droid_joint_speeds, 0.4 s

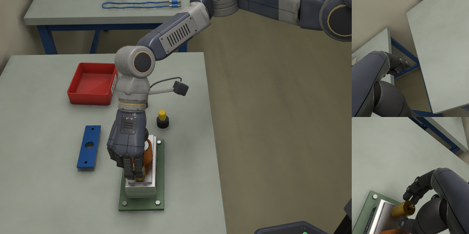R joints 42 80 -96 76 109 -54 -48, 544 -128 117, 0 0 -100, 31 95 0, 26, tips 15 26 124, 24 67 126, 6 67 125, -10 40 66, -22 39 59. L joints 69 61 -48 123 59 -107 25, 413 302 276, 0 0 -100, -100 0 0, 96, tips 15 12 123, 21 -106 124, 4 -106 125, -13 -107 122, -28 -104 102. Torso joints 613. Base. Camera 540 358 760, -12 -69 -71, -98 18 -1

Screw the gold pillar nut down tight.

[-0.54, -0.03, 0.25, -0.91, 0.37, -1.12, -1.66, 0.72, 0.000, 0.000, 0.000, 0.000, 0.000, 0.000, 0.000, 0.000, 0.000, 0.000, 0.000, 0.000, 0.000, 0.000, 0.000, -0.01, 0.02, 0.02, 0.00, 0.02, -0.01, 0.01, 0.00, 0.000, 0.000, 0.000, 0.000, 0.000, 0.000, 0.000, 0.000, 0.000, 0.000, 0.000, 0.000, 0.000, 0.000, 0.000, -0.005, 0.000, 0.000, 0.000]
